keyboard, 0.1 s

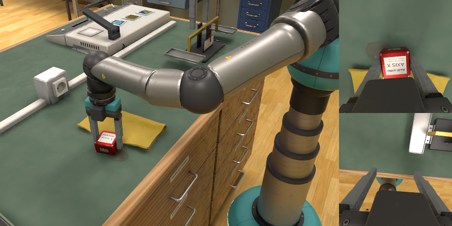R 94 378 1059, 0 100 0, 51 0 86, 80. L -168 579 691, -1 100 0, -96 -1 27, 55. Camera 602, 0 57 82, 100 0 0

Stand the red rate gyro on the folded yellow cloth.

L> r5 x9
